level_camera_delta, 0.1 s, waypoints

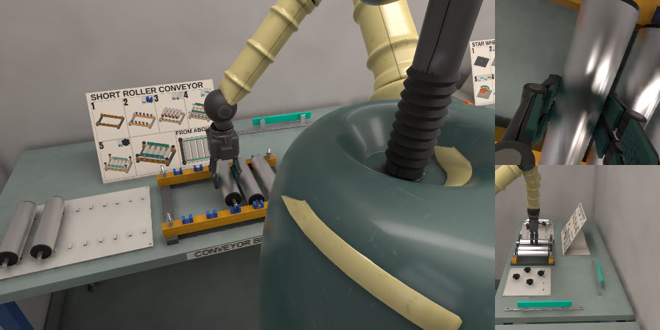R -75 583 790, 0 100 0, 96 0 28, 49. Base. Camera 659, -1 56 83, 100 2 0

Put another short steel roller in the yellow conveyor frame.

R500505499500501500490 B500500500
